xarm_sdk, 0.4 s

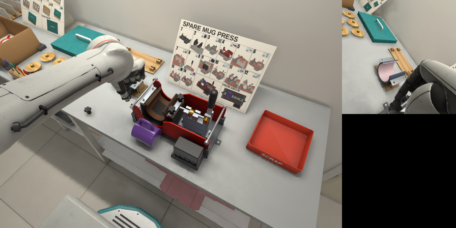R 557 163 191, 0 1 -100, 83 56 1, 11, tips 21 43 176, 22 87 178, 10 63 89, -14 60 80, -31 59 72. Base. Camera 223 -234 730, 50 31 -81, 51 -86 -2
arm.set_servo_cartesian([557.4, 162.7, 191.2, 179.7, -0.3, 124.2])
arm.set_gripper_position(66)
arm.move_thumb(21.5, 43.3, 176.2)
arm.move_index(22.2, 87.3, 177.6)
arm.move_middle(9.7, 63.1, 89.3)
arm.move_ring(-14.4, 59.8, 79.6)
arm.move_little(-31.1, 59.2, 72.4)
base.move(0.0, 0.0, 0.0)

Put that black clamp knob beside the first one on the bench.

arm.set_servo_cartesian([514.1, 197.4, 178.0, 180.2, -0.3, 109.7])
arm.set_gripper_position(0)
arm.move_thumb(23.4, 59.3, 171.4)
arm.move_index(24.8, 70.2, 172.1)
arm.move_middle(9.6, 63.1, 89.2)
arm.move_ring(-14.6, 60.2, 79.2)
arm.move_little(-30.5, 59.2, 72.5)
base.move(-0.2, -0.1, 0.0)
